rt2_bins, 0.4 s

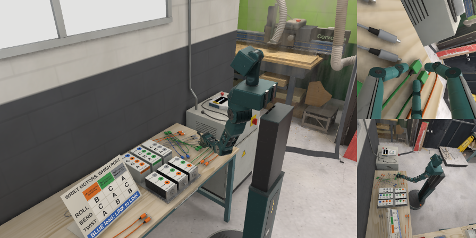R 471 -379 30, -1 -82 -57, -86 -28 42, 40, tips 0 -28 152, 25 14 153, -25 14 153. Base. Camera -479 1188 1252, 56 -68 -48, -78 -62 -2

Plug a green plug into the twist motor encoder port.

0 128 122 128 128 128 128 185 128 128 128 128 128 128 128 128 128 128 128 128
